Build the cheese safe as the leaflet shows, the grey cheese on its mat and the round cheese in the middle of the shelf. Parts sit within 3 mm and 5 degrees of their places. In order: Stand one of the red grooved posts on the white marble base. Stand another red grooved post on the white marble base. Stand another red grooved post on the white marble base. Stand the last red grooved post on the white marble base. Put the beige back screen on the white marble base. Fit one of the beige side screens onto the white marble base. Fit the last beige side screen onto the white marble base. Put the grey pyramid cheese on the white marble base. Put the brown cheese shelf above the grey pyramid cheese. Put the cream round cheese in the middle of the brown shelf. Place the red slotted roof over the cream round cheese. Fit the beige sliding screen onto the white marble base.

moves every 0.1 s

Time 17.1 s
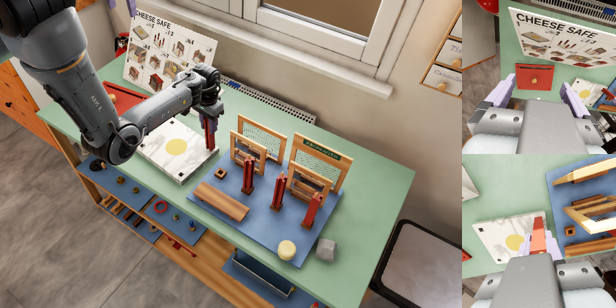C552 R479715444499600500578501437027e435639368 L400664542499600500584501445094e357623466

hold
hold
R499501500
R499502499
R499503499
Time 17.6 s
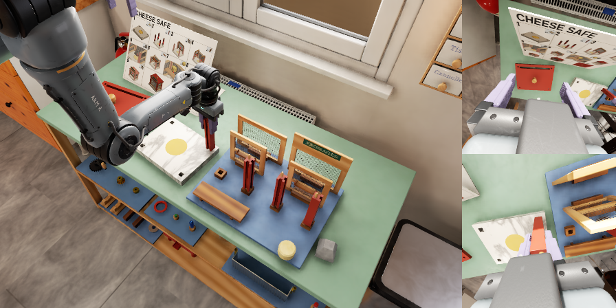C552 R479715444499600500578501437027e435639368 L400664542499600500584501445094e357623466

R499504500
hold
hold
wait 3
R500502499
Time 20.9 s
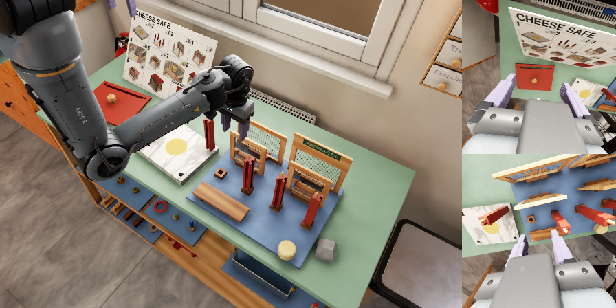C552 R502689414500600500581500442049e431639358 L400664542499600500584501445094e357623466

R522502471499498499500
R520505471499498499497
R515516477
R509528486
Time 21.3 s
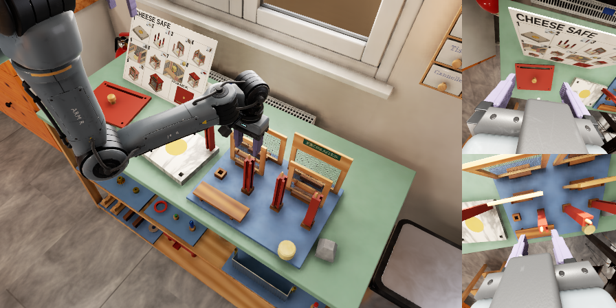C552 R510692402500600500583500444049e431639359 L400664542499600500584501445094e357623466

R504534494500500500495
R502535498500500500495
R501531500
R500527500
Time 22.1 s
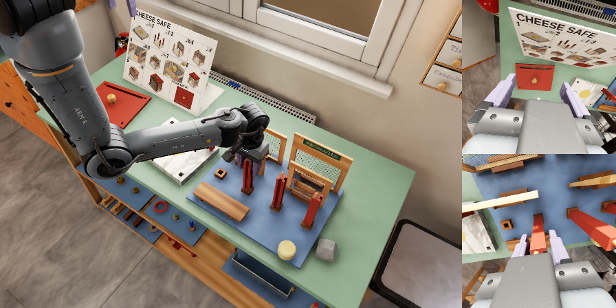C552 R512713401500600500583500444042e433639359 L400664542499600500584501445094e357623466

hold
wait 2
R499500501500500500492
R499500501500500500460
R499500501500500500460
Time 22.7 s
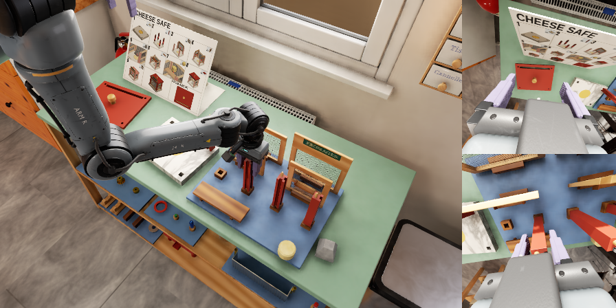C552 R511713401500600500583500444042e433639359 L400664542499600500584501445094e357623466

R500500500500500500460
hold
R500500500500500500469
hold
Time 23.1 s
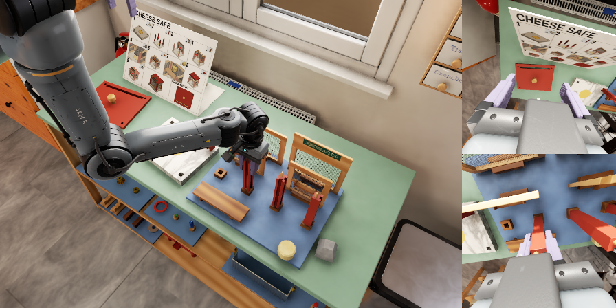C552 R511713401500600500583500444027e433639359 L400664542499600500584501445094e357623466

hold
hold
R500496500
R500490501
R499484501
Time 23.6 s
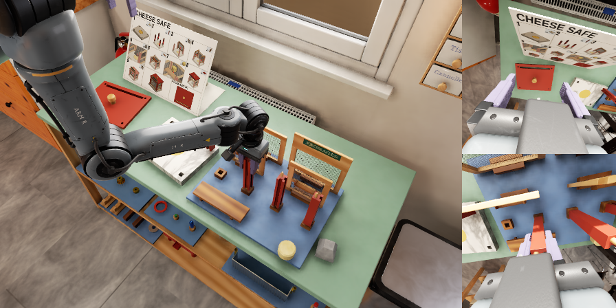C552 R511711401500600500583500444028e433639359 L400664542499600500584501445094e357623466

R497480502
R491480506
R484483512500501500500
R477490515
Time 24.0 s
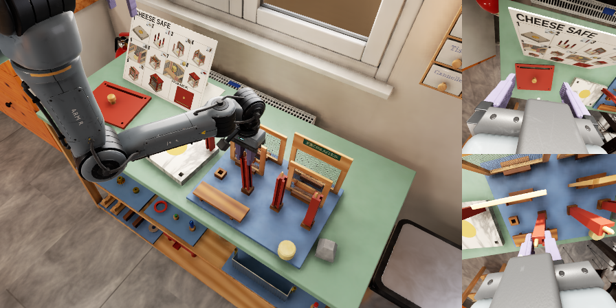C552 R508703404501600500582499443025e430639357 L400664542499600500584501445094e357623466

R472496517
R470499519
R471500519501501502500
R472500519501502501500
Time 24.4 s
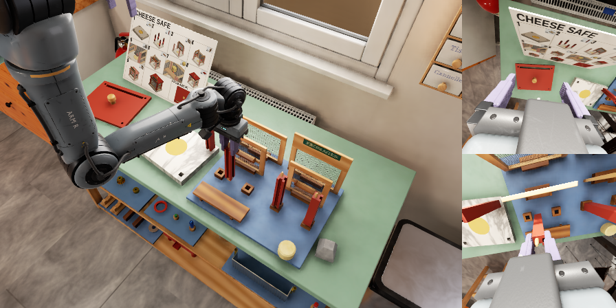C552 R496702411501600500582499443023e426639353 L400664542499600500584501445094e357623466

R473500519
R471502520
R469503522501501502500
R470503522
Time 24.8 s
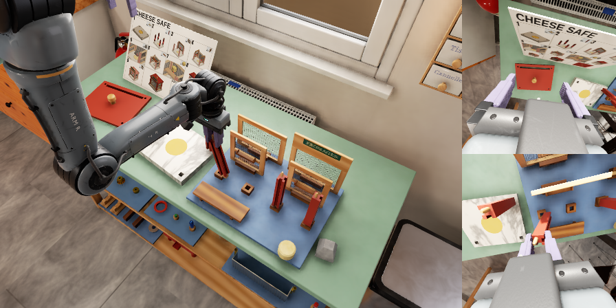C552 R484702419502600499581498442026e426639349 L400664542499600500584501445094e357623466

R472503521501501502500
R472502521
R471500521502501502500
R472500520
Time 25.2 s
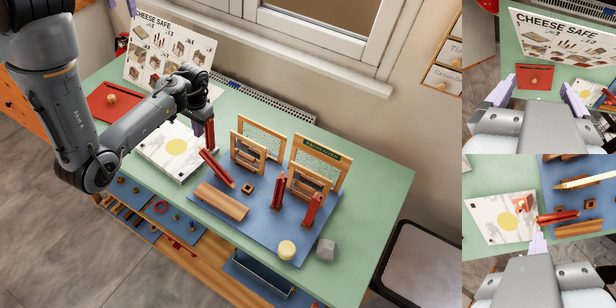C552 R471703428500600500580500440000e427639350 L400664542499600500584501445094e356623466

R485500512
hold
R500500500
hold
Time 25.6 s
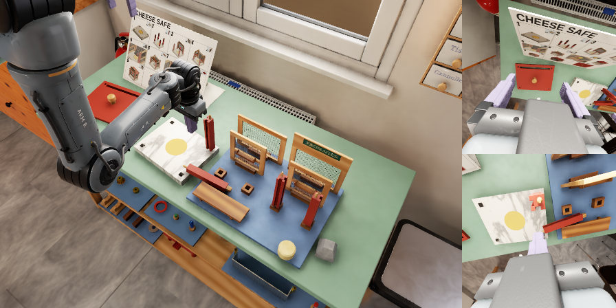C552 R467703432501600500580500440000e428639350 L400664542499600500584501445094e357623466

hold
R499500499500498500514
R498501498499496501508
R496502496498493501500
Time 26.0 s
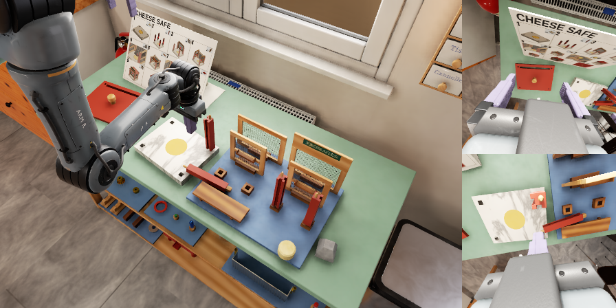C552 R467703431500600499582500442003e427639350 L400664542499600500584501445094e357623466

R496503496498490501509
R495504493497488502500
R495503492497486502513
R495504492497486502500
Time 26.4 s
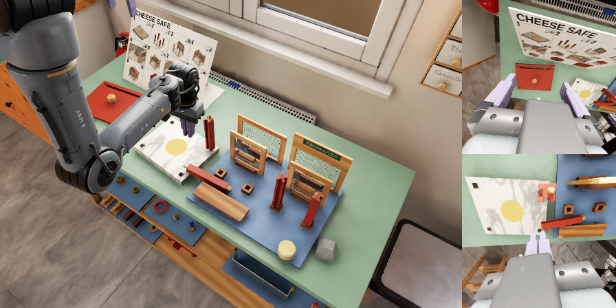C552 R464704428498600495591500458007e427639349 L400664542499600500584501445094e357623466

R495505492497486501518
R494505493496485501500
R495504493496485501506
R496504493496485501500
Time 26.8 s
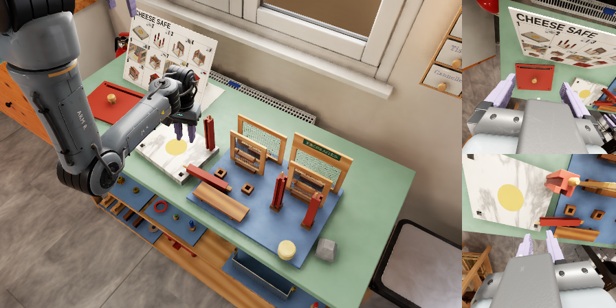C552 R462706425498599489598500479031e429638348 L400664542499600500584501445094e357623466

R495504491496486501505
R495503492496486501500
R496504493496485500504
R497505494495486500500
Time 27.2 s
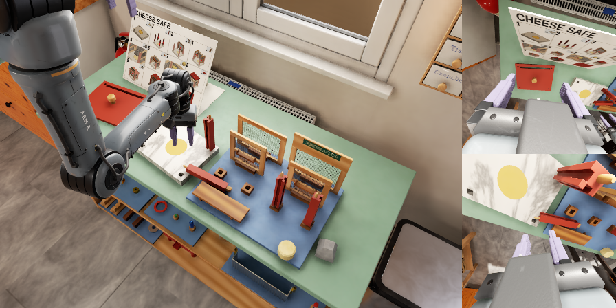C552 R460708421501599483600500502040e432638346 L400664542499600500584501445094e357623466

R497506495495486500503
R498506496495486500500
R499507495494486499500
R500508496494486498500
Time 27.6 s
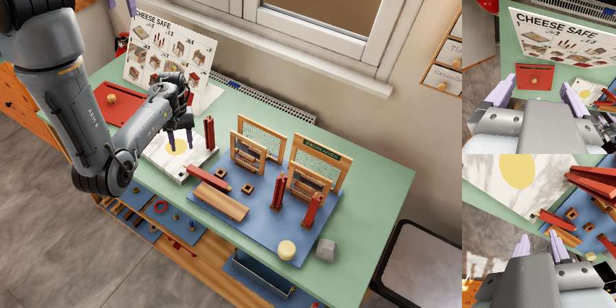C552 R459711419506597475597500523043e437638346 L400664542499600500584501445094e357623466

R500509497495486498503
R500509497494486498500
R501510497494487498500
R502511498494487497500
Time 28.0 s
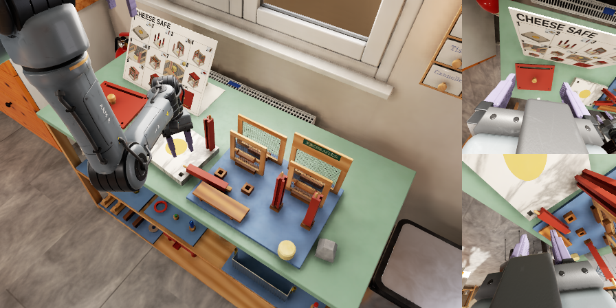C552 R459715418515594469590500543046e444638348 L400664542499600500584501445094e357623466

R503512498494487497500
R503512499494487496500
R503511499494487496500
R503511499494487496500
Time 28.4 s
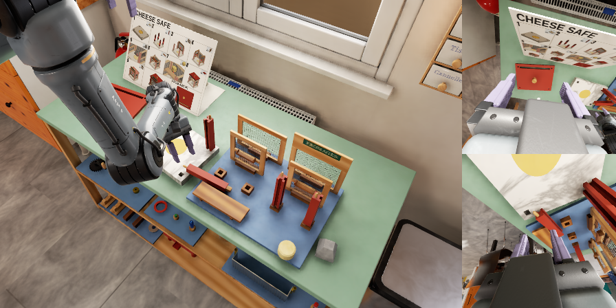C552 R461720417527589465580499560046e451637353 L400664542499600500584501445094e357623466

R503511499495487496500
R503512500495487495500
R503512500495487495500
R503511500495486495500
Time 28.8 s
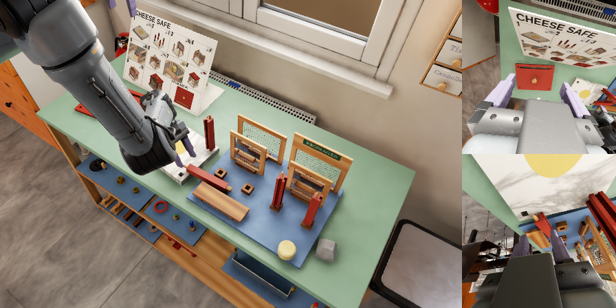C552 R462726417541584464566499575046e457635360 L400664542499600500584501445094e357623466

R504510499496487494500
R504509500497489495500
R503507501497491496500
R502505501498493497500
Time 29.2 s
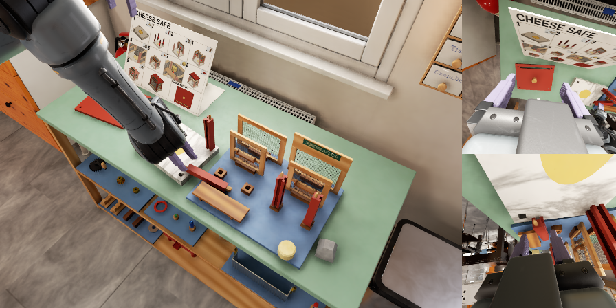C552 R464730416554578468552499586046e460634366 L400664542499600500584501445094e357623466

R501503500499495498500
R501502500499497499500
hold
hold
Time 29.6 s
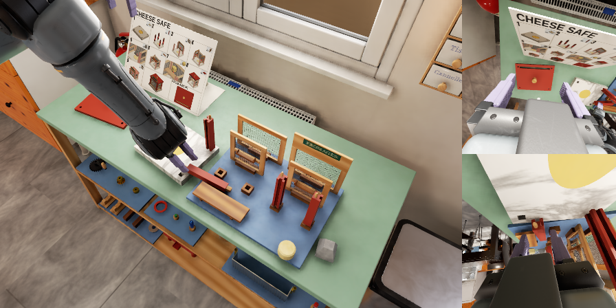C552 R465731416557577470547500588046e461633368 L400664542499600500584501445094e357623466

hold
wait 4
R501502500
R502504499
R503504498
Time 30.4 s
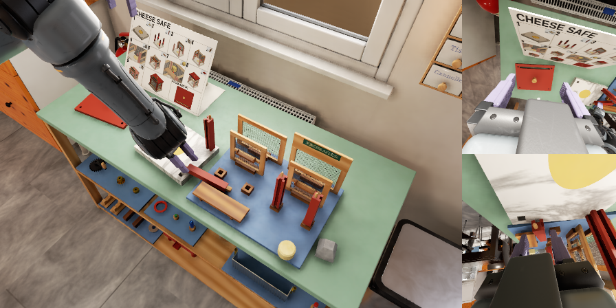C552 R465731416557577470547500588046e461633368 L400664542499600500584501445094e357623466

R503504498
R504504498500500500497
R503504498
R503505499
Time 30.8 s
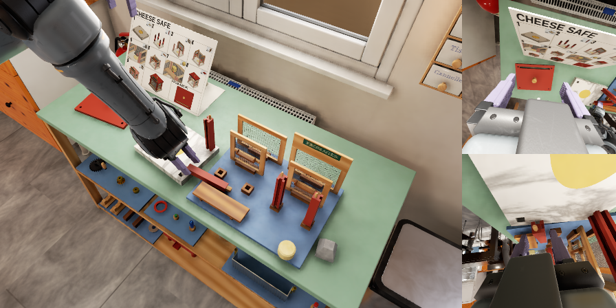C552 R466733415557577470547500588046e461633368 L400664542499600500584501445094e357623466

R503505499
R503504499
R503504499
R503504499
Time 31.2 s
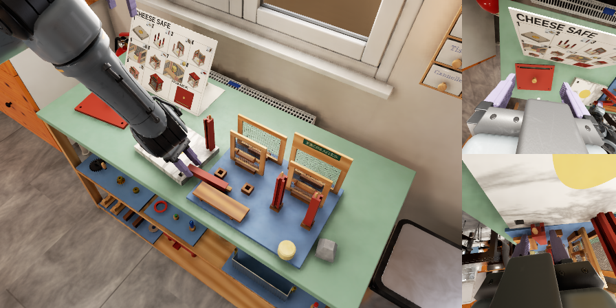C552 R468735415557577470547500588043e461633369 L400664542499600500584501445094e357623466

R503505499
R503505498
R503504498
R503504498500500500497
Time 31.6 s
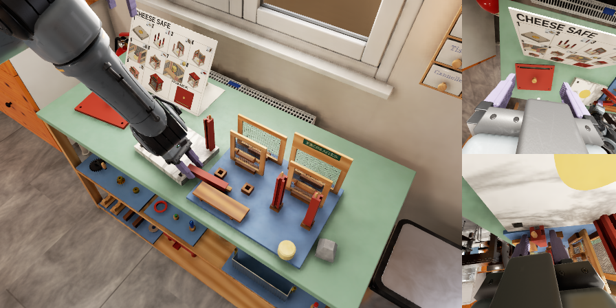C552 R469737414557577470547500588043e461633370 L400664542499600500584501445094e357623466

R504505498
R503504499
R503504499
R503504499
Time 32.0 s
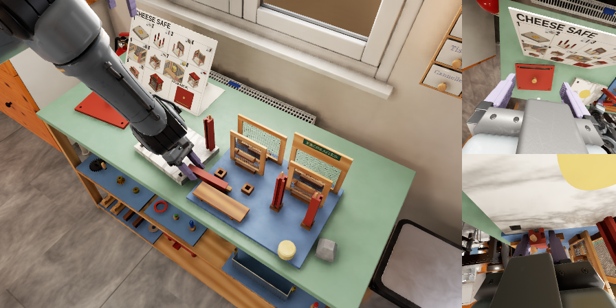C552 R470739414557577470548500588040e461633371 L400664542499600500584501445094e357623466

R503504499
hold
hold
R501500500
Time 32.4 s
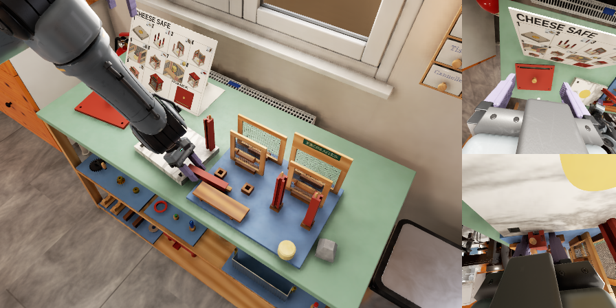C552 R471740413557577470547500588040e461633371 L400664542499600500584501445094e357623466

hold
hold
hold
R500500500500500500460
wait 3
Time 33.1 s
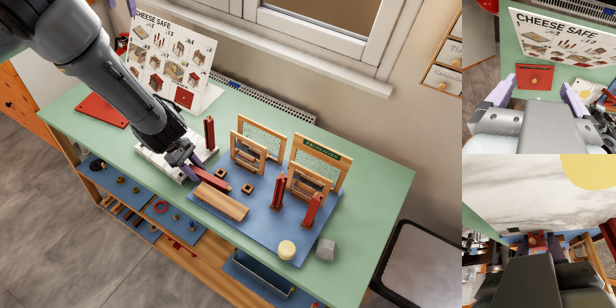C552 R472740413557577470547500588028e461633371 L400664542499600500584501445094e357623466

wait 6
R500500500500500500514
R500500500500500500509
hold
hold
hold
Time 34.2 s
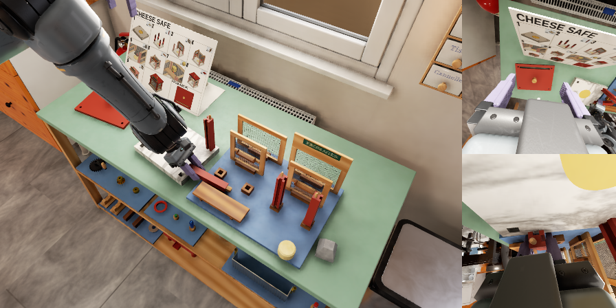C552 R472740413557577470547500588028e461633371 L400664542499600500584501445094e357623466

hold
hold
R499497500
R498494500
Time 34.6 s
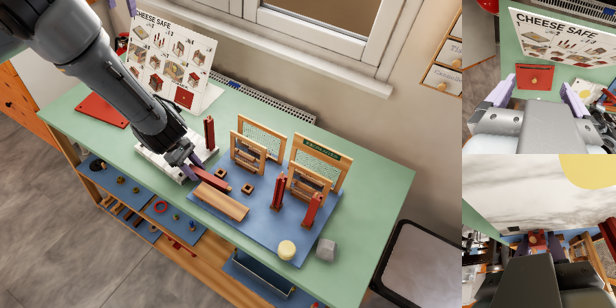C552 R471739413557577470547500588036e461633371 L400664542499600500584501445094e357623466

R498492500
R497491501
R497492501
R497495500
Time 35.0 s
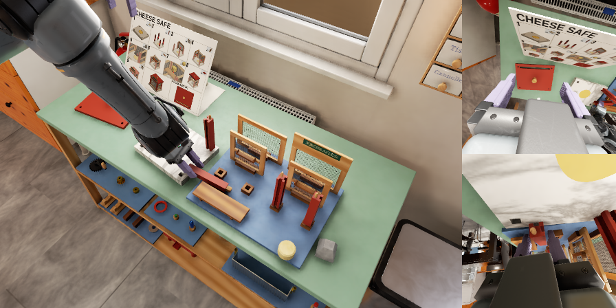C552 R470736414557577470547500588036e462633369 L400664542499600500584501445094e357623466

R499498500
hold
R500500501500500500464
R500500500
hold
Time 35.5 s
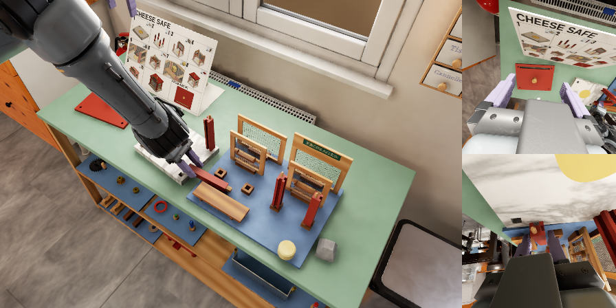C552 R470736414557577470547500588029e462633368 L400664542499600500584501445094e357623466

hold
hold
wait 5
R499497500
R499494500
